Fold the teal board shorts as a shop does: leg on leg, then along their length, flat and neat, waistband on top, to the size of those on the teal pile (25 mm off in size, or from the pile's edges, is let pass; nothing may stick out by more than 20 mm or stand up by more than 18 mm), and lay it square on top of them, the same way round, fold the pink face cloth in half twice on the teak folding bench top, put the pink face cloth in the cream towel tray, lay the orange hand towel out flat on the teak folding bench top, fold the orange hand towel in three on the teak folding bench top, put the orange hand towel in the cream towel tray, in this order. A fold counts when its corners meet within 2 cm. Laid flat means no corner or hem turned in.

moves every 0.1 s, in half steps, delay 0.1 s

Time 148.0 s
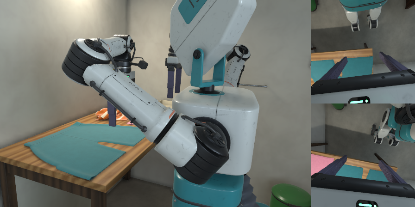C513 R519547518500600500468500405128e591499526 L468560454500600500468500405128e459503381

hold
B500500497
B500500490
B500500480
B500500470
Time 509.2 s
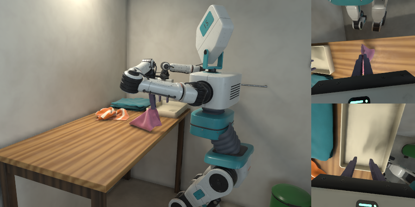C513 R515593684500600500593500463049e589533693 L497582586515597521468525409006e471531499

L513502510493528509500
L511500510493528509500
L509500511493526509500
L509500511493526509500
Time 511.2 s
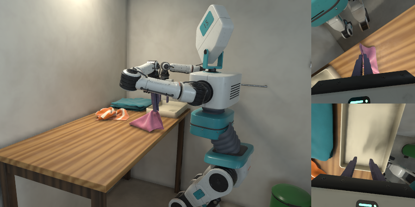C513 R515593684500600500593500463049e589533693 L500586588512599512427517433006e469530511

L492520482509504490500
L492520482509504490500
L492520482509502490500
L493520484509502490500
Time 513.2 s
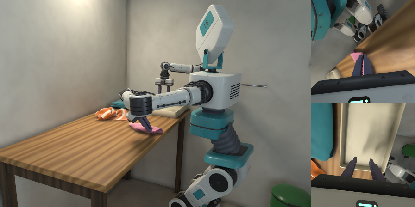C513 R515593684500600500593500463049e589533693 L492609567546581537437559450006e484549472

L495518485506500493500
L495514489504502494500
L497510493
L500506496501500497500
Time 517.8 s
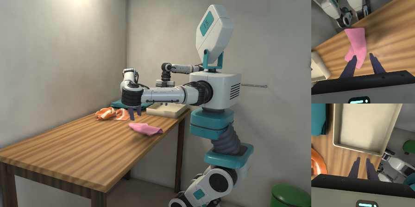C513 R514593657496600494596502471024e585533691 L471594579512597523440525424051e473543490

R497502434495494502500 L498506531495516509500
R498502435496494500495 L498506531495516509503
R496502436494494501500 L499508529494516507500
R495502434495494502497 L499508529494516507500
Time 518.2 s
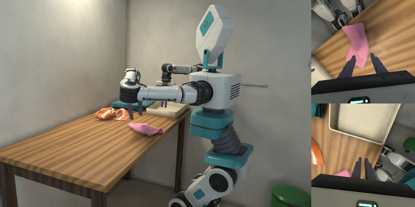C513 R514594642496599491597502475013e579533689 L471596586509598517429518432059e470542500

R495502434495494504500 L501506528494516507500
R495500433495494504500 L501506528496514506503
R494502431496494502500 L499506529496512506500
R495504428496494502500 L502508530495512504500
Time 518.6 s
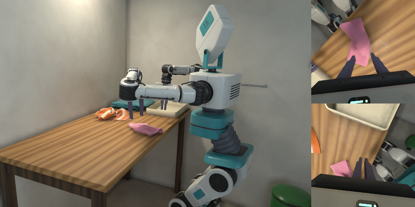C513 R512594627494599487598504479010e573533686 L471597592506599512421512440062e468542509

R493504424496494502500 L503508531496512502500
R493502424496494502503 L503508531496512502503
R492504423495494504500 L503508531497512503500
R492506423495494504497e462494464 L503508531497512503500
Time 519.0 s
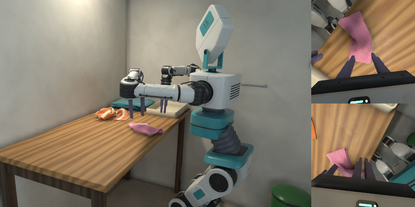C513 R511595611494599485599504484010e563532679 L471599599505600508415508447065e467542519

R493506424496494502500 L502510530497512503500
R491506430496494502487 L501510528497510503503
R493508433497494503500 L502512525497510503500
R493508438495494504500 L503512523496512502500
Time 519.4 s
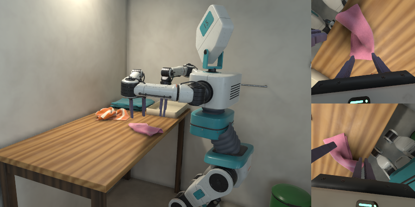C513 R510596596493598482599505488009e554532670 L472601605503600505411505454068e467542527

R492510442495494504500 L503514516496512502500
R491512449497494503500 L501516513495512504500
R491514460496494502500 L500516509497510503500
R493518468496496502500 L500520504496508502503
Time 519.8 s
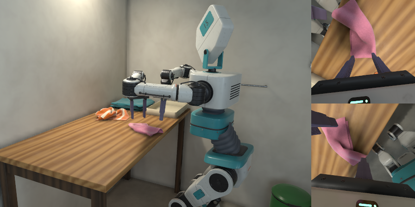C513 R507598581491597479599508493000e548533661 L472604610501600501407502463068e468542534

R493534475 L501526502
R494548481 L500532500501502502500
R496550486 L500532500
R496544491 L500528500
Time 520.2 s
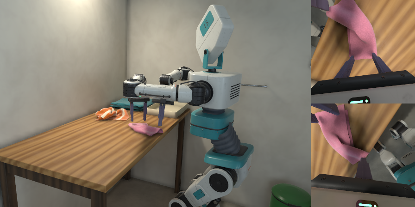C513 R506604575491597478600508495000e545537657 L472609610500600500406500467071e468545535

R498534495 L500520500
R499522498 L500514500
L500506500500500500497
R500502500
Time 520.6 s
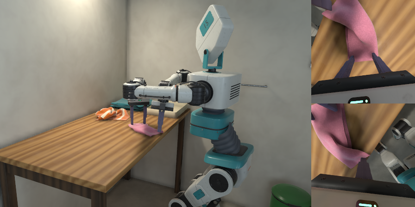C513 R505614574491597478600508495000e544541656 L472615610500600500405500467071e468547535

R500500500500498500500
hold
hold
hold
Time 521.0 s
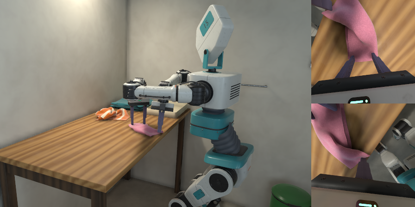C513 R505614574491597478600508496000e544541656 L472615610500600500405500467068e468547535

hold
R500502500 L500502500499500498503
hold
R500502500 L500502500500500500500
R499502498
L498502501500500500497
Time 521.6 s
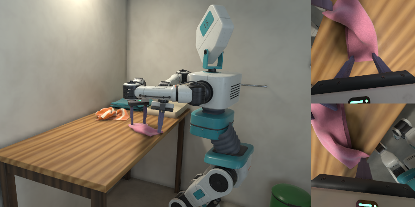C513 R505614574491597478600508496000e544541656 L472615610501600500406500467071e468547535

R499502503 L498502501500498500500
R500502504498502501500 L496502502500496500500
R501504508 L495502502500494500509
R499504513500502500500 L491502504500490500500
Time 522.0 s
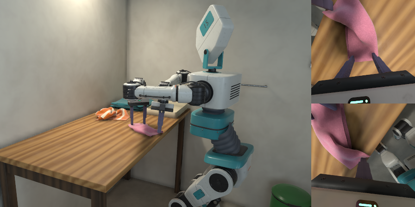C513 R505614574491597478600508495000e544541656 L472615610500600500406500466070e468547535

R499502513502504499500 L489504505500486500500
R500504515 L489504505500486500500
R500504515500504500500 L489502505500486500500
R500504515 L487502506500486500500
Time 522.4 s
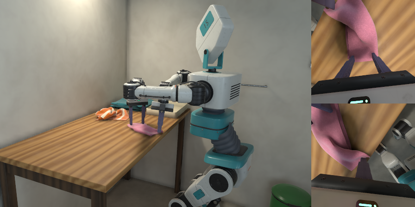C513 R505615576490597478599509493000e545541658 L470615611500600500409500459070e469547536

R500506515500504500500 L487502506500486500500
R500506515 L487504506501486502500
R499506518500504500500 L487504506501486502500
R499508518 L487504506500486500500
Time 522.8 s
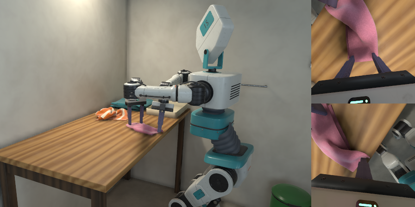C513 R505615580489597478599509490000e547542661 L468615612500600500415500448070e469547537

R501508517502504499500 L487504506500486500500
R502508519 L486506504500486500500
R500508520501504497500 L486506504500486500500
R500508520 L487504506500486500500
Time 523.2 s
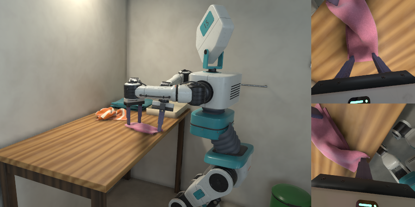C513 R506616583488597478599509488000e548542664 L465615613500600500421500439070e469548539

R500508520502504499500 L487504506500486500500
R502508519 L487504506501486502500
R501508517500502500500 L487504506501486502500
R499508518499504498500 L487504506500486500500
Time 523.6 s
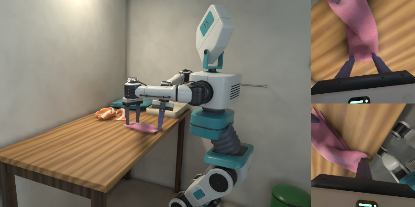C513 R506616586488597478598509485000e550541666 L463615614501600499427500432070e469548540

R500508520501504497500 L487504506500486500500
R500508520502504499500 L487504506500486500500
R502508519502504499500 L486504504500486500500
R502508519502504499500 L487504506500486500500
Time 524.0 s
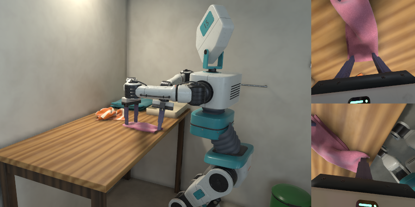C513 R506616590487597478598509482000e552542669 L460615615501600500435500424070e470548541

R502508519 L485506506501486502500
R500508520501504497500 L487506506501486502500
R500508520 L487506506500486500500
R502510519502504499500 L487506506500486500500
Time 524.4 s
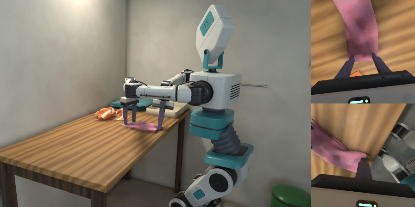C513 R506616593487597479598509480000e554541671 L458615616500600500443500418070e470548543

R502510514 L489506505500490500500
R500508511
hold
hold
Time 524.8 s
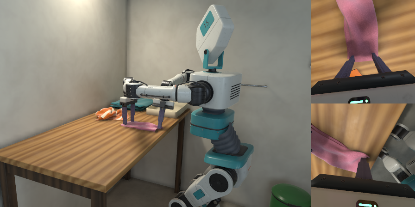C513 R506616596486597479597509478000e556541673 L456615617501600500450500414070e471548544

hold
R502508505 L496506502501498502500
R504508509 L501508506
R506508515499498498500 L503506512
R510508522499496498500 L506506519502498499500
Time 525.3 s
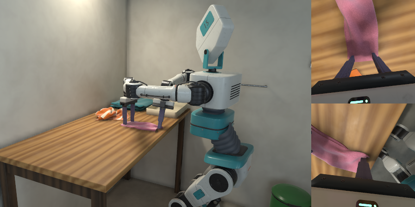C513 R506616597486597479597509478000e556541673 L456615617500600500451500413070e471548544

R511510526501496497500 L510508522
R511510526502494499500 L510506522500498500500
R512510527 L510506522500496500500
R512512527501496497500 L510506524
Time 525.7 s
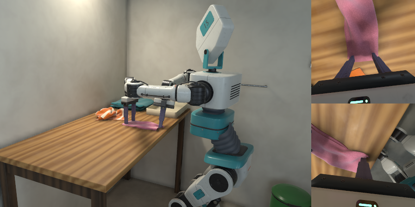C513 R508616601487597479598509482000e560542677 L458615621500600500452500412070e472548548

R512512527501494497500 L510506524500498500500
R513512529501494497500 L510506522500498500500
R513512529501496497500 L510506524502498499500
R512512527501496497500 L510506524502496499500
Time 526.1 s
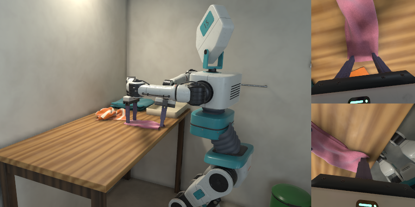C513 R510616607487597478598510486000e564542681 L460615626500600500454500411070e474548553

R512512527501496497500 L512506523
R513512529501496497500 L510506522500498500500
R513512529501494497500 L510506522500498500500
R513512529 L510506522500498500500
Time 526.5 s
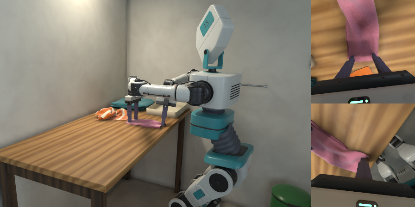C513 R512616612488597477599510489000e569542684 L462615630500600500456500410070e476548557

R512512527501496497500 L510506524500498500500
R512512527501494497500 L510506524502498499500
R513512529 L510506524502496499500
R513512529503496497500 L512506523
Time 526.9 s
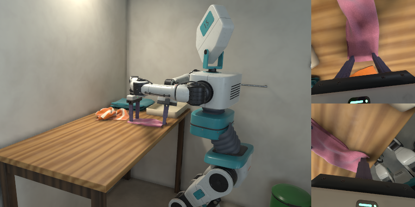C513 R514616617489597477599510493000e573543687 L464615635500600500457500409070e479548562

R513512529503494497500 L512504523500498500500
R512512527501494497500 L510504522500498500500
R512512527 L510506522500498500500
R513512529502496499500 L510506524500498500500
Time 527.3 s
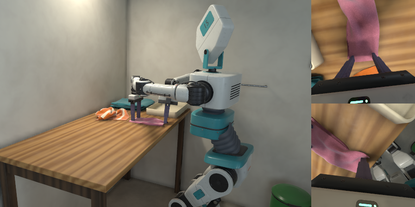C513 R516616623490597477600509496000e578543689 L466615639500600500460500408070e482547566

R510512524502496499500 L508506518
R507512512501498497500
hold
hold
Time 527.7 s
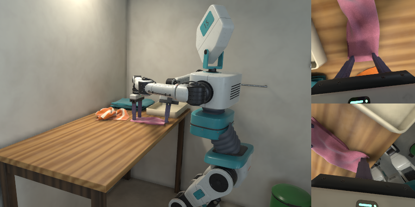C513 R518616627490597477600510499000e581543691 L468615642500600500461500408070e485547570

R503506503 L502500504
R503498503 L502492504
R501484502 L501482502
R500468500 L500472500502498499497
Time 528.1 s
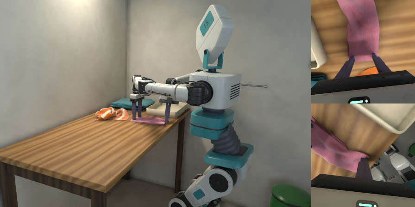C513 R518615627491597477600509499000e581543691 L468614643500600500461500408070e485547570

R500464500502494499500 L500468500504498498500
R500468500506488499510 L501470502505500498494
R498472501513480499508 L500474500508500494500
R497478499516472497510 L498478496512500493495
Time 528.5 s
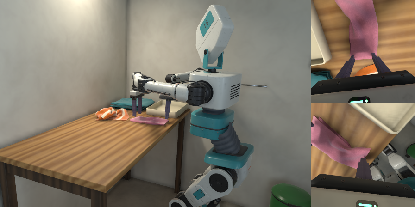C513 R518609627492597478600508502000e580539690 L468609643501600502461502408068e483544568

R497482497516468497500 L498482495514500492500
R494484496516468497504 L499482492515500489495
R492484492519470498500 L497484488513500490500
R491486489519470498504 L495486485514500492495
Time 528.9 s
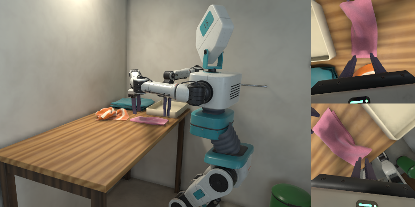C513 R518604627497599488597505524014e573534686 L468604642507599511462513408054e478544560

R489490490516468497500 L494488481514500492500
R486492489516468497504 L492488477513500490495
R483492486517470499500 L490490478513500490500
R482494484517472499500 L490492476514500492500
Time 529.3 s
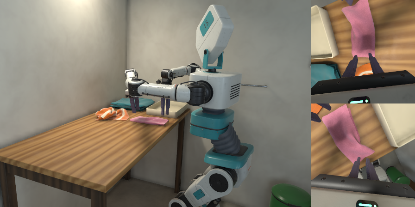C513 R515601624500600503587498550022e564530679 L466600638514596523463526411044e473546550

R485496485514476498500 L492496477512500493500
R488498488511480500503 L494498481508500494496
R492500491508486499500 L496500486505500496500
R493500494504492500500 L497500493503500497500
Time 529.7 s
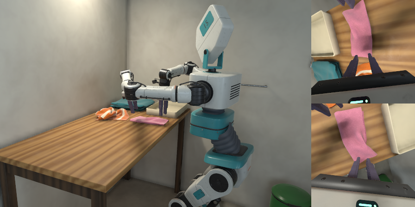C513 R512600621500599513577491563025e557528671 L464599633519593531465536413040e469548540

R497500497503496501500 L498500496
R500500500500498500500
hold
hold
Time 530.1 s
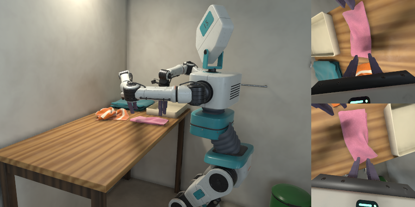C513 R511600620499599517573489568025e555527669 L464599632521592533466538414040e469549538

R500502496500496500500 L500502500
R499502492500492500500 L499504498496500502496
R497504488501486497500 L499510498493500503500
R497508484501480497500 L499514498490500502490
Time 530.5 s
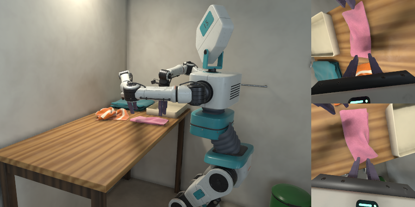C513 R511600619499599517571489570025e555527669 L464599631520593531465537414040e469549539

R498514479501474497500 L500520496486500504500
R496520480501468497500 L499524494483500505500
R495526483501468497500 L498528496483500505500
R496528486500472496500 L499530498486502504500
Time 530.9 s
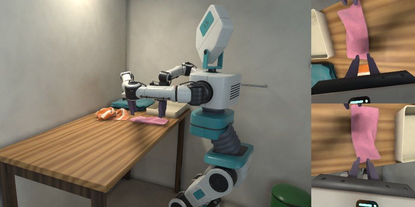C513 R510603615498598517555487582025e552529666 L464603631517596522465527410030e471548544

R496528491500478496500 L499528498489502505500
R497526493501484497500 L499524498491500504497
R498520495500490500500 L500516500
R499512498500494500500 L503510501498500501500
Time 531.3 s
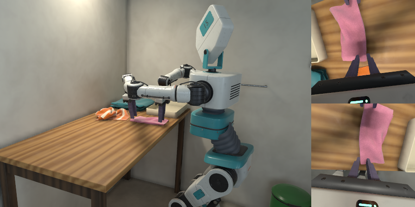C513 R509608613498598517541485590025e550532664 L463609630515598513463518409030e473549549

R500506500 L500506500498500501500
hold
L500500500
hold
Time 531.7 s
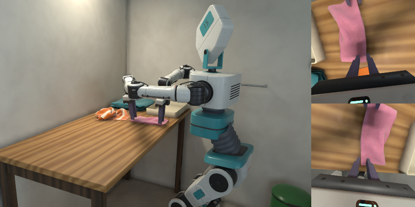C513 R509611613498598518537485592025e550533664 L464611630514598511463516408027e473549550

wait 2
R501504502 L500504500
R501508502 L500508500
R503514501 L499514498
R502516499 L497516499
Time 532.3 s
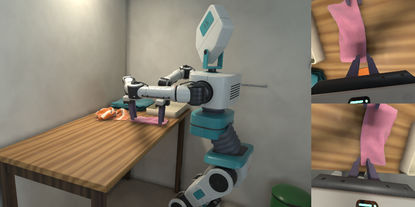C513 R509612613498598518537485592025e550534664 L464612630514598511463516408027e473550550

R500514500 L497514499
R501510502 L500508500
L500504500
hold
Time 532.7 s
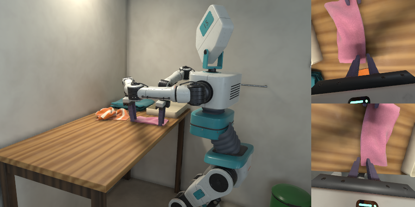C513 R509615613498598518537485592025e549535664 L463615630514598511463516408027e473551550

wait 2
R500502500
R500504500 L500504500
R500504500
R500504500 L503506501
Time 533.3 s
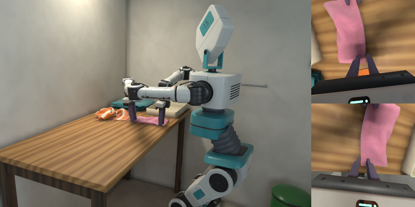C513 R509615613498598518537485592025e549535664 L463615630514598512463516408027e473551550

R500504500500500500497 L503506501500500500496
R500506500
R501506502 L500502500498500501495
L500504500
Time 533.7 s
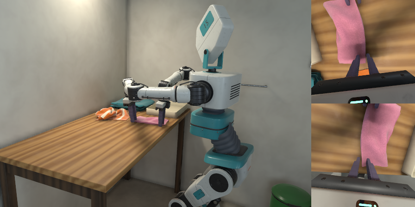C513 R509616613498598518537484592022e549536664 L464616630514598512463516408027e473551550

R500504500 L500504500500500500500
hold
R501506502499500498496 L500504500500500500495
L501506502
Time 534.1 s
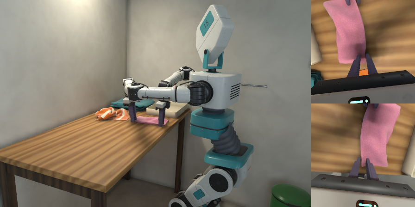C513 R509616613498598518537484592018e549536664 L464616631514598512463516408019e473551550

R502504504500500500494 L502506504499500498493
R501504506
R500506504498500501494 L502506504498500501493
R502506505500500500494 L502504505498500501493
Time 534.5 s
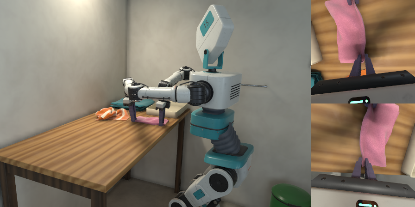C513 R510616614498598518537484592007e550536664 L464615631514598512463516408010e473551550

R502506505 L505506507500500500495
R503506507 L506506508500500500495
R503504507
hold
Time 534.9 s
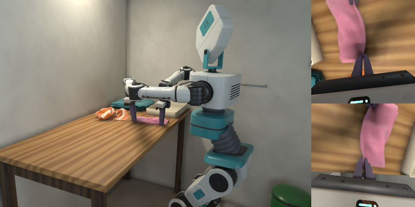C513 R510616615497598518537484592007e550536665 L464615632513598512463516408007e474551551

hold
hold
R502500504 L502504504
R502494504 L502498504
R500486504 L502488504499502498500
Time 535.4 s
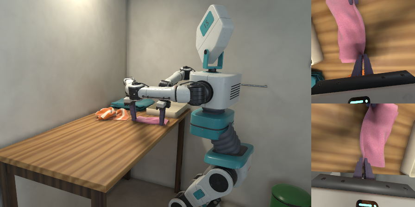C513 R510616615498598518537484592007e550536666 L464615632513598511463515408007e474551552

R500476504 L502480504
R502466505 L502470505
R505458507497500499490 L504462509
R506456508 L505458511
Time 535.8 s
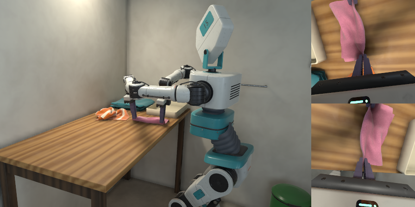C513 R510610616498598518537484592006e552533667 L465611633514598511463515408004e474549553

R506456513500500500500 L504456514
R507456516 L505454515
R508458518 L506456519
R510460518 L507458521
